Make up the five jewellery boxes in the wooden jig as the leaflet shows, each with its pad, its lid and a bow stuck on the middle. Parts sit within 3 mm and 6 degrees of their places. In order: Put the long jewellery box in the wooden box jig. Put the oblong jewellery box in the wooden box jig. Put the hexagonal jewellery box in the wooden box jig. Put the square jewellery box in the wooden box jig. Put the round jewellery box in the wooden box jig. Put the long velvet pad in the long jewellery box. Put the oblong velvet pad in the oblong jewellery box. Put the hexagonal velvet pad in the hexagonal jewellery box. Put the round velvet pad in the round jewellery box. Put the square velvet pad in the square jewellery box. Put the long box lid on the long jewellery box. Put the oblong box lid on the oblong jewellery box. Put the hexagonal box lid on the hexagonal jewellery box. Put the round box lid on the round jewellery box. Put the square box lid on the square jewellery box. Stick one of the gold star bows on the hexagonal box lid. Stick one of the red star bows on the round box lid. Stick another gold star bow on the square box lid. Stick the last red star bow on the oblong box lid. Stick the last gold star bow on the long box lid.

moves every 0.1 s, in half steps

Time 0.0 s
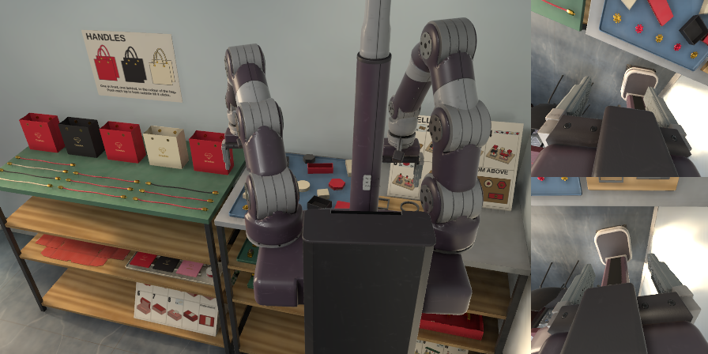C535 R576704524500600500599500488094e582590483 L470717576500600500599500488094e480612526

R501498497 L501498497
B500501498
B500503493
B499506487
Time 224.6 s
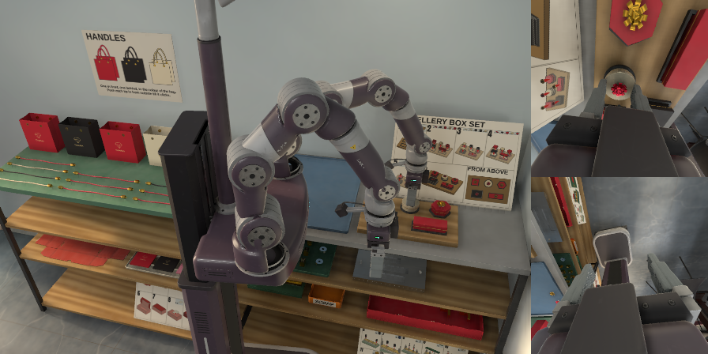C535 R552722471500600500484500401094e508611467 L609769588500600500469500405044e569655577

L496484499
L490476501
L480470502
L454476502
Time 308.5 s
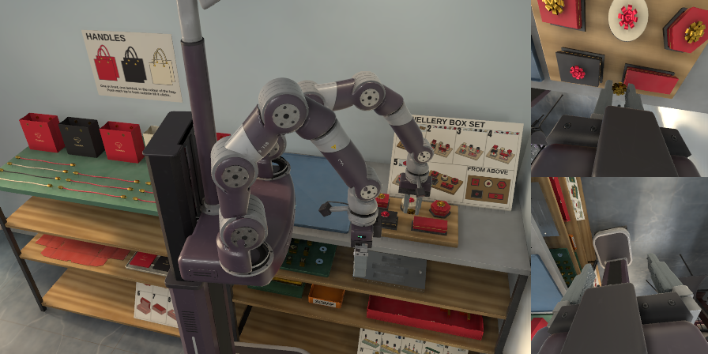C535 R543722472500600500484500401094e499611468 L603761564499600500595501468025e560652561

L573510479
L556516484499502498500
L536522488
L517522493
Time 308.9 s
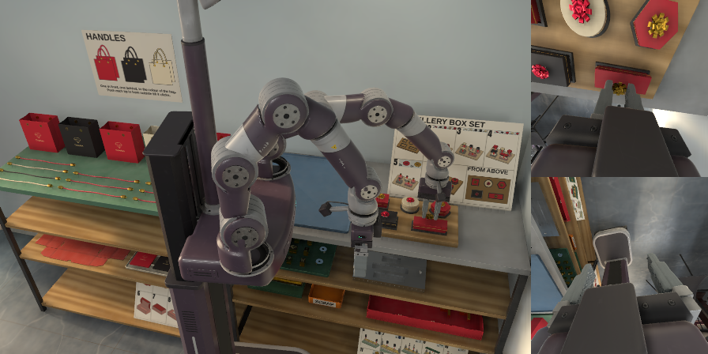C535 R543722472500600500484500401094e499611468 L618765560499600500595501468025e565663559

L506516498
L500508500
hold
hold
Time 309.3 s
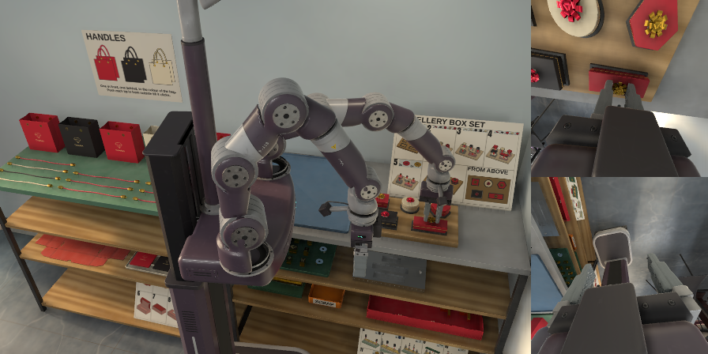C535 R543722472500600500484500401094e499611468 L619767560500600500595500468025e565665559

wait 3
L496498499
L494498500
hold
hold
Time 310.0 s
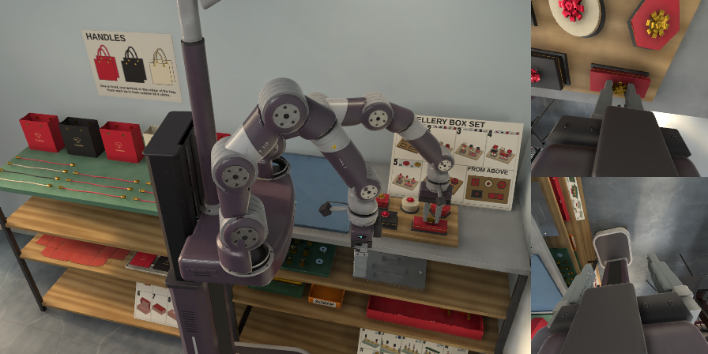C535 R543722472500600500484500401094e499611468 L618768560500600500595500468025e565665559

hold
L498498501
hold
L498498501
L498500501
L498502501
L498504501
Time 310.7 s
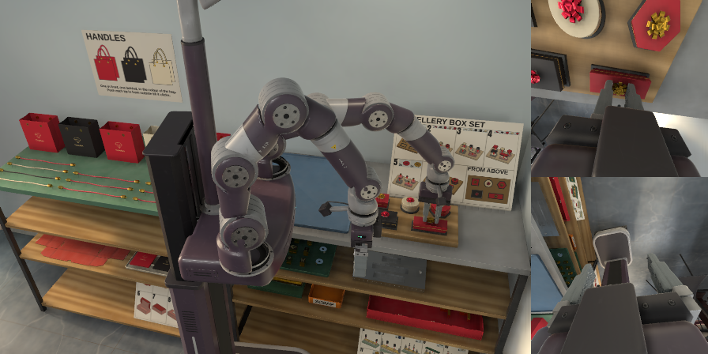C535 R543722472500600500484500401094e499611468 L618768560500600500595500468025e565665560

L498504501
L497504499
L497504499
hold
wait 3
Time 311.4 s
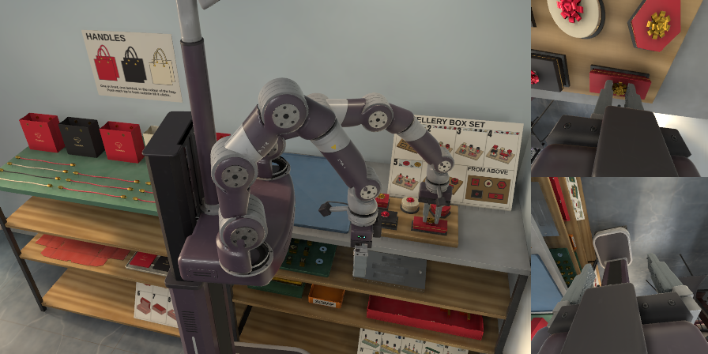C535 R543722472500600500484500401094e499611468 L618768560500600500595500468025e565666560

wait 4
L496502499500500500515
L496500499500500500508
hold
L498494501
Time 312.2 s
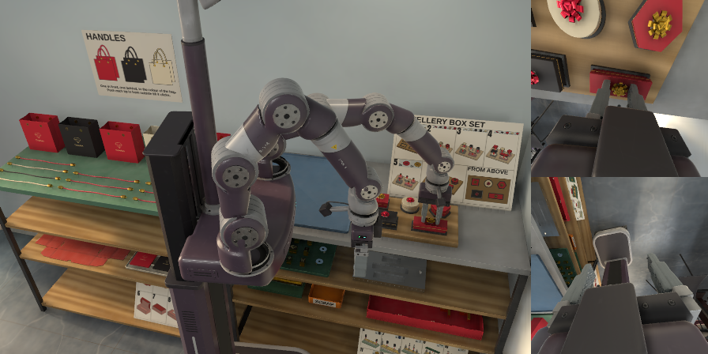C535 R543722472500600500484500401094e499611468 L618769560500600500595500468033e565666559

hold
hold
hold
hold
L496500499
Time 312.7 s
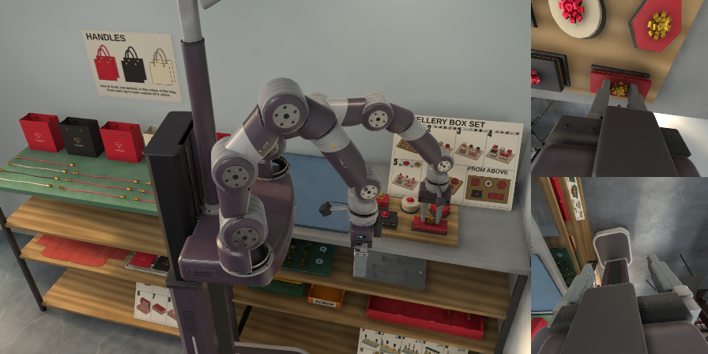C535 R543722472500600500484500401094e499611468 L618768560500600500595500468033e565665560

L494500500
L494500502
L496498501
hold
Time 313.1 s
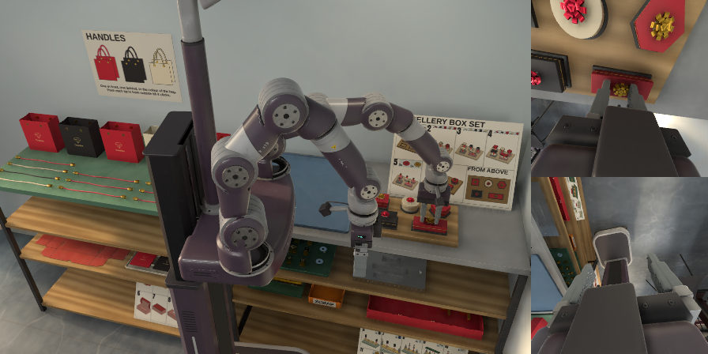C535 R543722472500600500484500401094e499611468 L617769560500600500595500468033e565665560

L496498499
hold
L498498501
hold
hold
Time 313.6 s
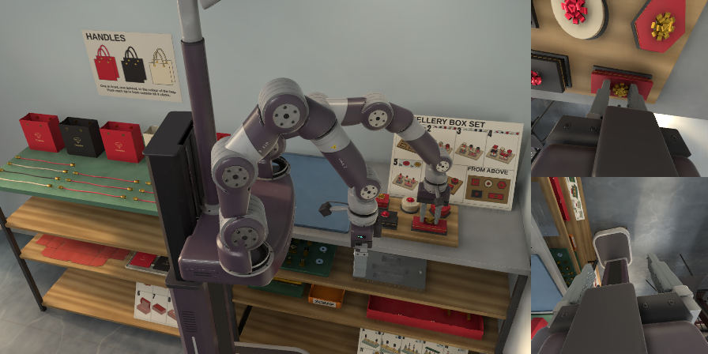C535 R543722472500600500484500401094e499611468 L617769561500600500595500468033e565665560

L497496499500500500540
L497494499500500500540
L498490501500500500540
L498484501500500500525
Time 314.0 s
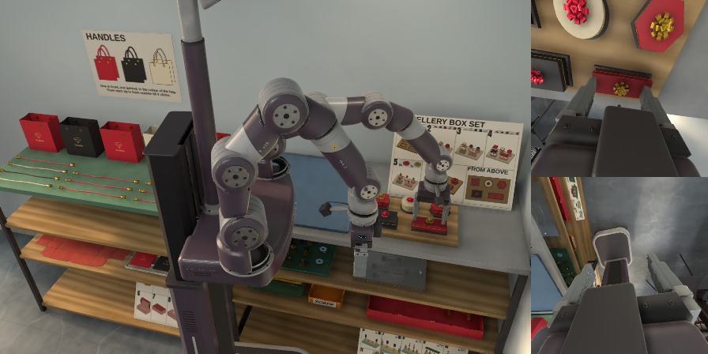C535 R543722472500600500484500401094e499611468 L617768561500600500595500468092e565664560

L498470501
L498458501
L496442501
L492430502
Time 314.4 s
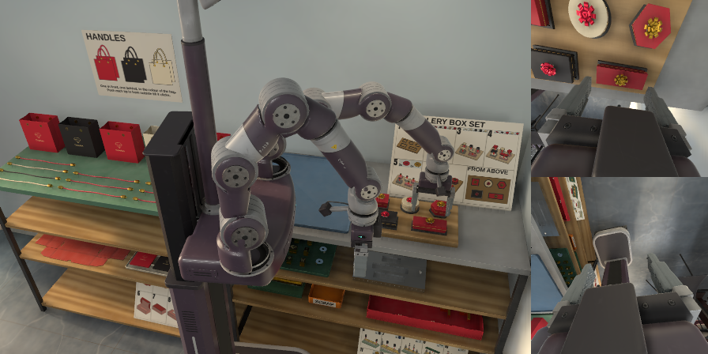C535 R543722472500600500484500401094e499611468 L617757561500600500595500468094e563657560

L473426509
L451432516
L432448524
L419466530
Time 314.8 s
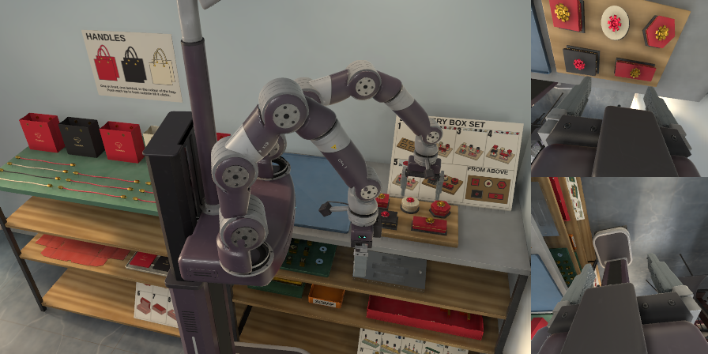C535 R543722472500600500484500401094e499611468 L606745565501600500595499468094e555642562

L414478532501498502500
L414486532
L414496532
L409500531
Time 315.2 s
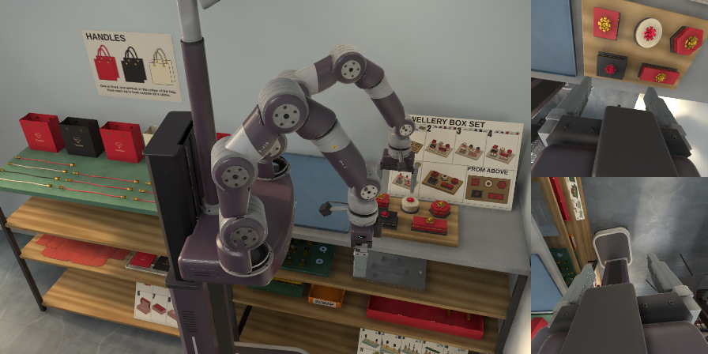C535 R543722472500600500484500401094e499611468 L587743572501600500595499468094e545631566

L407500532
L408498534
L410498533
L411498531501498502500
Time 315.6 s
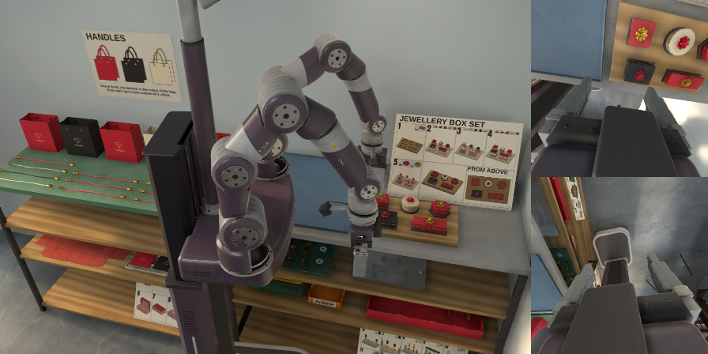C535 R543722472500600500484500401094e499611468 L568742579501600500595499469094e536625570

L409498531
L411500531
L417500529e469484522
L426500524
